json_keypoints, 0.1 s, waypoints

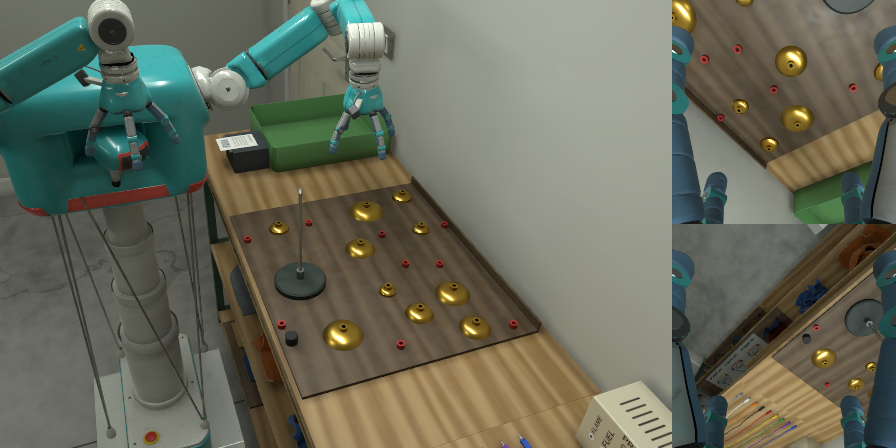R 351 51 455, 0 0 -100, 0 100 0, 126, tips 0 -73 123, 72 0 123, 0 72 123, -72 0 123. L 312 512 373, 1 4 -100, 18 -98 -4, 126, tips 0 73 123, 73 0 123, 0 -73 123, -73 0 123. Base. Camera 1363 46 998, -75 29 -60, 34 94 3
{"right": {"points": [351.4, 51.1, 575.4, 351.2, -21.9, 455.4, 351.3, 124.2, 455.4], "thumb": [0.0, -72.6, 123.2], "index": [72.4, 0.0, 123.3], "middle": [0.0, 72.4, 123.3], "ring": [-72.4, 0.0, 123.3]}, "left": {"points": [311.1, 506.9, 492.8, 325.2, 440.3, 370.0, 298.8, 583.8, 375.9], "thumb": [0.0, 72.7, 123.1], "index": [72.8, 0.0, 123.1], "middle": [0.0, -72.8, 123.1], "ring": [-72.8, 0.0, 123.1]}, "base": [0.0, 0.0, 0.000]}

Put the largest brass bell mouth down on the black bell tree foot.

{"right": {"points": [350.4, 51.0, 576.0, 350.1, -22.0, 456.0, 350.3, 124.1, 456.0], "thumb": [0.0, -72.5, 123.2], "middle": [0.0, 72.3, 123.3]}, "left": {"points": [304.9, 539.7, 460.8, 327.3, 477.7, 336.7, 285.7, 617.5, 345.4]}, "base": [-0.4, 0.1, -0.001]}
